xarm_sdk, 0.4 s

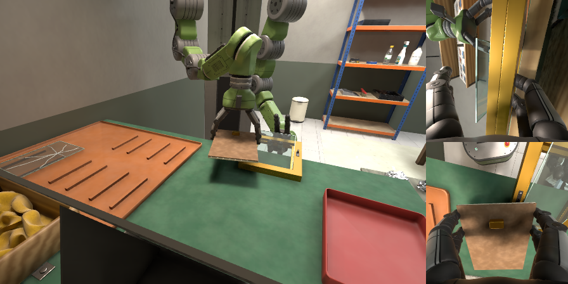R 464 10 76, 2 -1 -100, 10 99 -1, 121, tips 18 -69 147, 18 68 147, -18 68 147, -18 -69 147. L 405 154 33, 83 -44 35, 31 -16 -94, 73, tips 18 4 145, 18 -85 142, -18 -90 139, -18 2 144. Base. Camera 1046 -39 340, -89 -3 -45, -5 100 2
right.set_servo_cartesian([464.3, 9.7, 75.9, -179.5, 1.3, 174.1])
right.set_gripper_position(816)
right.move_thumb(18.2, -69.3, 147.2)
right.move_index(18.4, 67.7, 146.9)
right.move_middle(-18.4, 68.0, 147.3)
right.move_ring(-18.4, -68.7, 147.0)
left.set_servo_cartesian([404.6, 153.8, 33.2, -69.8, 0.1, -117.6])
left.set_gripper_position(495)
left.move_thumb(18.4, 4.5, 145.0)
left.move_index(18.4, -84.9, 141.6)
left.move_middle(-18.4, -90.1, 139.0)
left.move_ring(-18.4, 2.1, 144.3)
base.move(0.0, 0.0, 0.0)

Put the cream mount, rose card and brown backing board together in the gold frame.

right.set_servo_cartesian([437.7, 99.7, 78.4, -180.2, -0.8, 161.6])
right.set_gripper_position(717)
right.move_thumb(18.2, -46.3, 151.2)
right.move_index(18.4, 32.6, 150.8)
right.move_middle(-18.4, 34.0, 151.3)
right.move_ring(-18.4, -32.7, 151.0)
left.set_servo_cartesian([404.5, 153.9, 33.6, -69.7, 0.0, -117.6])
left.move_thumb(18.4, 4.4, 145.0)
left.move_index(18.4, -84.6, 141.8)
left.move_middle(-18.4, -90.6, 139.6)
left.move_ring(-18.4, 1.8, 144.1)
base.move(0.0, -0.1, 0.0)
